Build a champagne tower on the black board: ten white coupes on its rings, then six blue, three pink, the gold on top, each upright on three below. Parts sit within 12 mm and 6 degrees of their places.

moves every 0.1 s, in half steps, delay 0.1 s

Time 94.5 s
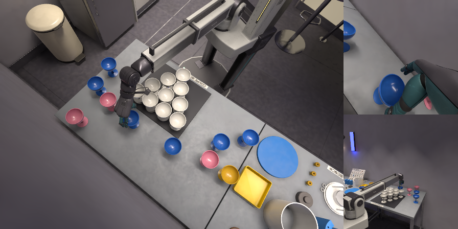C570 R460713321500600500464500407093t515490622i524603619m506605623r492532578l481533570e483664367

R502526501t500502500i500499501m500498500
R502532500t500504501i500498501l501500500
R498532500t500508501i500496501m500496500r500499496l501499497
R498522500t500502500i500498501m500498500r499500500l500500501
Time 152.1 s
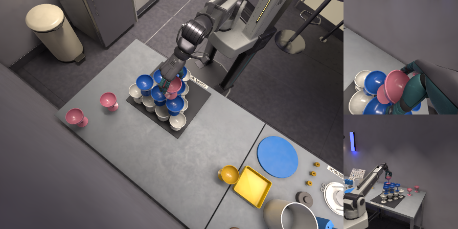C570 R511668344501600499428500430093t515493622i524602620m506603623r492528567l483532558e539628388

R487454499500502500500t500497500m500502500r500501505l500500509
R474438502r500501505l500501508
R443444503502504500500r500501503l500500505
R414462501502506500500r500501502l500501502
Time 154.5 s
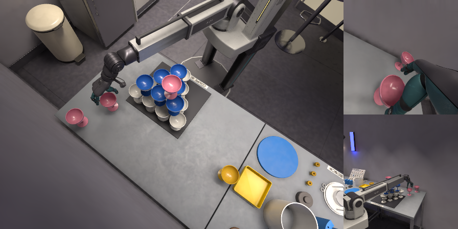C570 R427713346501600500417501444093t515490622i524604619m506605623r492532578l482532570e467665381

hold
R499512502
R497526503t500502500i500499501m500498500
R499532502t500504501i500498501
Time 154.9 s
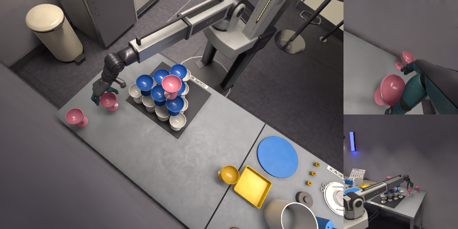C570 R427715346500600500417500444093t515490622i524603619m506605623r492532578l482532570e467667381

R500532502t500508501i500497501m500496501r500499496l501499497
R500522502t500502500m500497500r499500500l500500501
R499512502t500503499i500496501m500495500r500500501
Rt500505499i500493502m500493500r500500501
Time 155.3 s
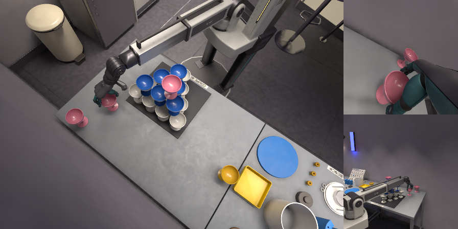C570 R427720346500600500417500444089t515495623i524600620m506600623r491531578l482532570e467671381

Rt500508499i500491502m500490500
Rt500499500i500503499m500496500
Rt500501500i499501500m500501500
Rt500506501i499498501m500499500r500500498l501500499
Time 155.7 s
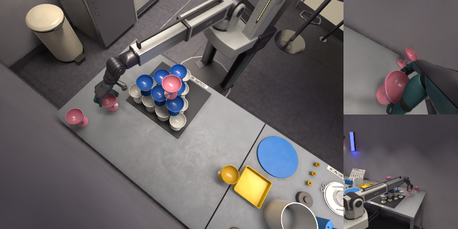C570 R427721346500600500417500444085t515497622i524599621m506595623r491531578l482532570e467671381

R499492502t500512501i500495501m500496500r500499496l502499496
R500482502m500495500
R502462501r500499496l502499496
R502444501t501509500i499496501m500495500r500499496l502499496
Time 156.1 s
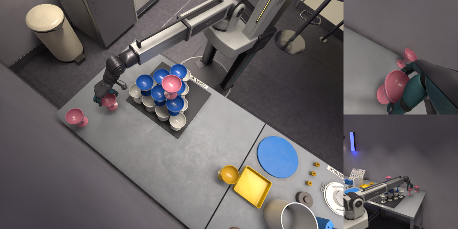C570 R428717346500600500417500444082t515499622i524597621m506595623r492530575l483531566e468668381

R505418505r500499496l501499496
R512400509r500499496l501499496
R520394514498500499500t500509501r500499496
R527396518r500499496l500500498
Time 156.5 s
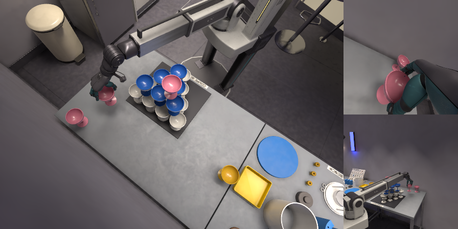C570 R431697348500600499417500444082t515499622i524598621m506595623r492529571l484529561e470651383

R536400522r500499496l500501498
R547406526
R556414530r500500496l500501499
R563422531
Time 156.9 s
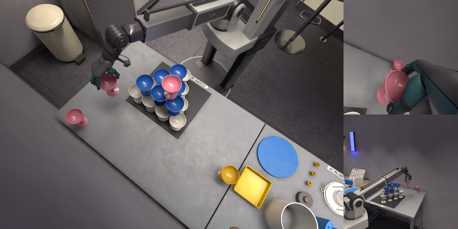C570 R440677353500600499417500444082t515499622i524598621m506595623r492528567l483530558e479634388

R571430533r500500497l500501499
R577438533
R586446536t499509500r500500497
R590454535500500498500
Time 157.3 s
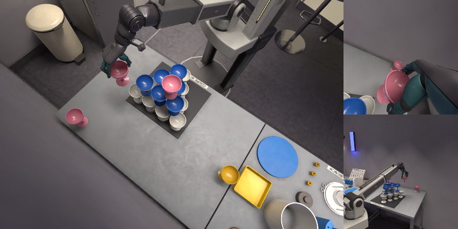C570 R457663360500600498417499444082t515499622i524598621m506595623r492528565l483531557e495623396

R595462531
R599470528
R600474522
R602478515500500498500
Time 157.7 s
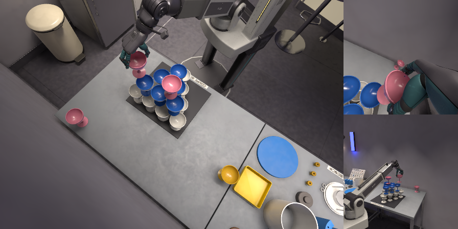C570 R478656366500600498417499444082t514499622i524598621m506595623r492528564l483531557e514618402

R605482511
R608488506
R605500502
R598514500
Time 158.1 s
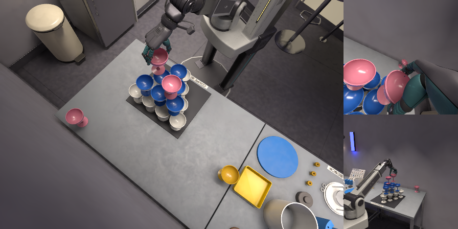C570 R499653368500600497417499445082t514499622i524598621m506595623r492528564l483531557e530616405

R573528497t501509501
R544538496500498498500
R520532497
R504520501
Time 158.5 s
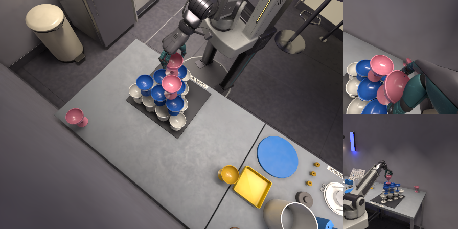C570 R513660367501600497417499444082t515499622i524598621m506595623r492528564l483531557e545623406

hold
hold
R498500500
hold
R498502500
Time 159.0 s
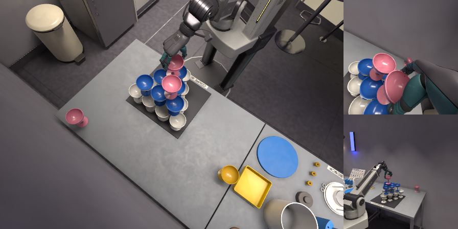C570 R513661367501600497417499444082t515499622i524598621m506595623r492528564l483531557e545624406

R498512500
R500522500
R500530500
R500532500t501507500i500498500m500496500
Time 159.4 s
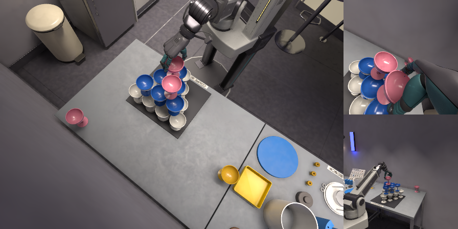C570 R514665367501600497417499444082t515499622i524598621m506595623r492528564l483531557e545627406

R498524500t500502500i500499500m500499500r500500499
R496512501t500499500i500501500m500501500r500500499
Rr499500500
R497502503t500499500m500501500r499500500
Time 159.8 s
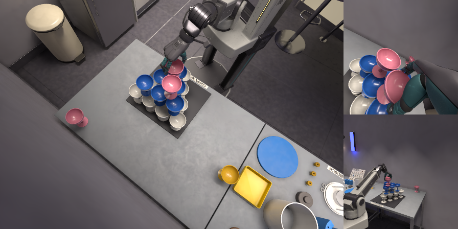C570 R514669367501600497417499444085t515498622i524599621m506596623r492528564l483531557e545630406

Rt500499500i500501500m500501500r500500499
Rt500497500m500503500r500500499
Rt500496500m500504500
hold
hold
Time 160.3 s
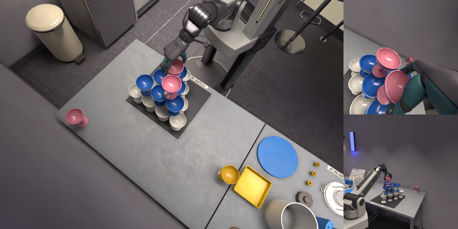C570 R514669367501600497417499444089t515495622i524600620m506599623r492528564l483531557e545630407

R496492501
R496484501
R498474500t500497500i500501499m500505500r500501505l500501504
R498464500i500502499r500501506l500500508
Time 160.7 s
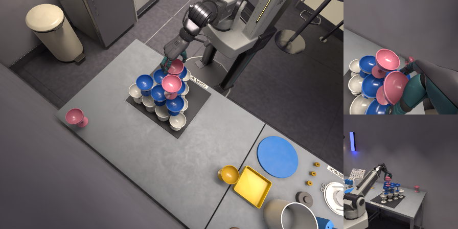C570 R514666367501600497417499444093t515493622i524600620m506601623r492528566l483531558e545628406

R498452500i500503499l500500510
R497448503r499502507l500500505
R497464503r499502506
Rr499501503l500501502
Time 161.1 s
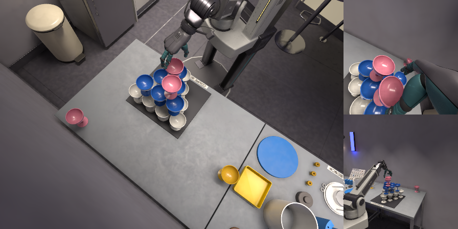C570 R514656367501600497417499444093t515490622i524603619m506605623r491531575l482531566e545620406

Rr500501503l500501505
hold
hold
hold
R496500501
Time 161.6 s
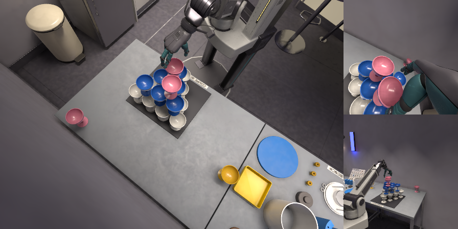C570 R514656367501600497417499444093t515490622i524603619m506605623r491532578l482532570e545620406

R494500501
hold
R496500501
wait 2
B503499500
B514496500
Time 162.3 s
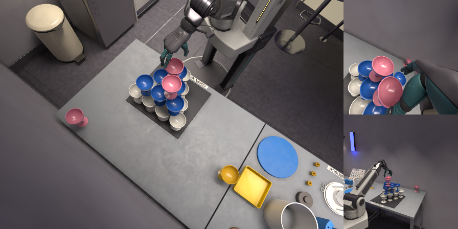C570 R514656367501600497417499444093t515490622i524603619m506605623r491532578l482532570e544620406

B528492500
B541488500
B550485500
B554484500
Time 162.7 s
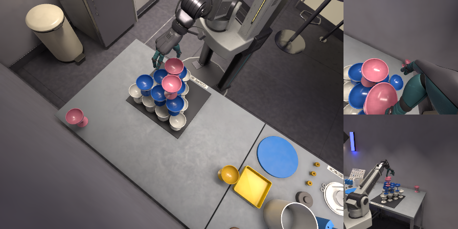C570 R500656363501600497417499444093t515490622i524603619m506605623r491532578l482532570e528620401

B554484500
B549486500
B540489500
B527492500
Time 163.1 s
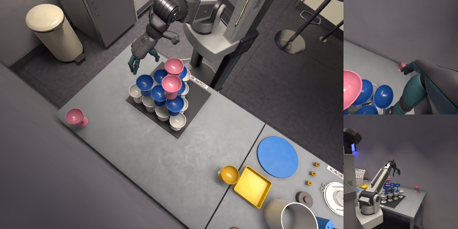C570 R480656358501600497417499444093t515490622i524603619m506605623r491532578l482532570e512620396

hold
hold
hold
hold
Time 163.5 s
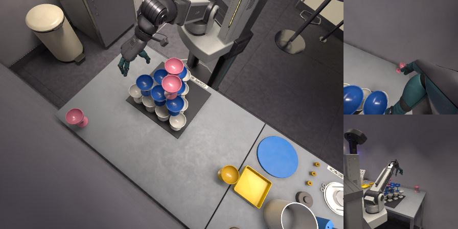C570 R474656356501600497417499444093t515490622i524603619m506605623r491532578l482532570e505620395

hold
hold
hold
R481510496500502500500
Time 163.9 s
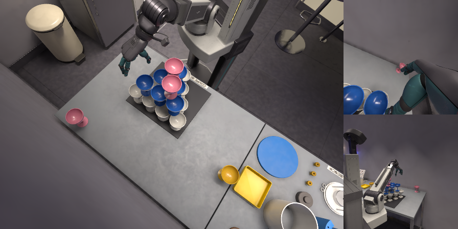C570 R474656356501600497417499444093t515490622i524603619m506605623r491532578l482532570e505620394

R460520489500504500500
R440532481500508500500
R426542474500510500500
R417550468500510500500
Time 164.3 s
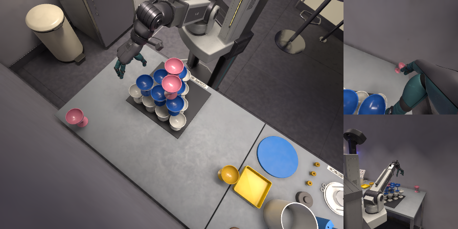C570 R465661353501600497415500447093t515490622i524603619m506605623r491532578l482532570e496624389

R410554465500510500500
R408556466500512502500
R408556464500512502500
R405556462500510502500
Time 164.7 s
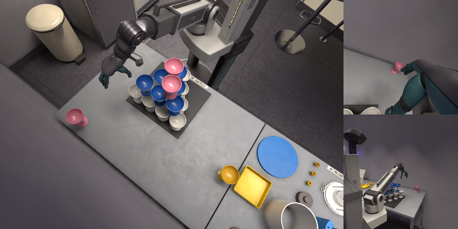C570 R449672346501600498412500453093t515490622i524603619m506605623r491532578l482532570e485631382

R403558463500510502500
R402558465500512502500
R402556465499512502500
R404556465499510502500
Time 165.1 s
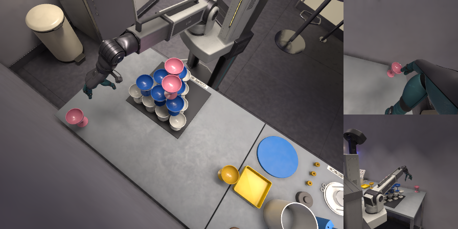C570 R427685337501600500408501461093t515490622i524603619m506605623r491532578l482532570e464643369

R408558464500510500500
R406558464500512502500
R408558464500512502500
R410562465500510502500
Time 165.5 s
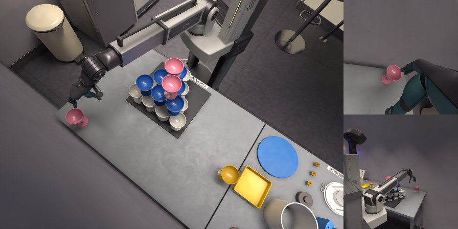C570 R407698329501600500405501469093t515490622i524603619m506605623r491532578l482532570e446653359

R414562466499510502500
R428554473499508502500
R446544482500506500500
R469530491500504500500
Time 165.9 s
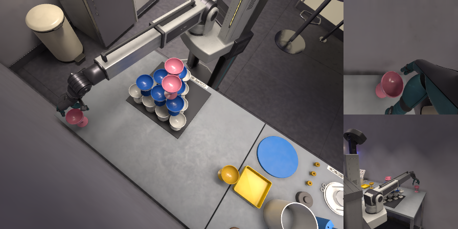C570 R392709323500600500403500474093t515490622i524603619m506605623r491532578l482532570e435661352

R485516497
hold
R498500500
hold
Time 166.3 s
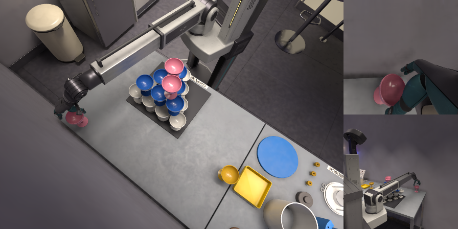C570 R388713322500600500403500476093t515490622i524603619m506605623r491532578l482532570e431665350

hold
R498510500
R500522498t500502500i500499500m500498500
R500530500t500504501i500498501r500499499
R499530502t500508502i500497501m500496501r500499496l501500497
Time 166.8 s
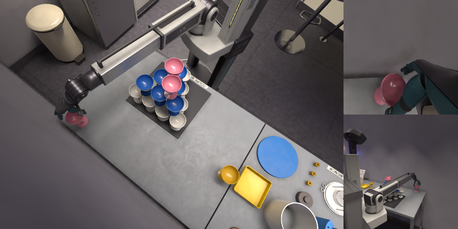C570 R388715321500600500403500476093t515491622i524603619m506605623r491532578l482532570e431667349

R497520503t500502500i500499501m500498500r500500499l500500501
R496508501t500503499i500496501m500495500
R498502500t500505499i500494502m500493500r500500501
Rt500509499i500491502m500490499
